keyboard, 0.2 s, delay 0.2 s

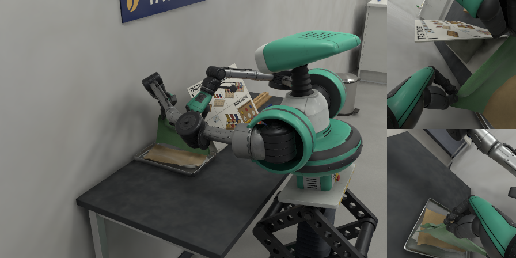R 2 697 1518, -9 99 8, -63 1 -77, 0, tips 13 42 124, 24 49 125, 2 49 125, -10 43 56, -22 42 51. L -138 698 1638, -24 95 20, -64 0 -77, 0, tips 15 -39 125, 23 -49 125, 8 -50 126, -10 -42 56, -22 -42 51. Base. Camera 1676, -1 42 91, 100 3 0

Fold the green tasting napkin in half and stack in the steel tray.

R> d1 f2 w9 i1 e1 L> d2 f3 w9 i1
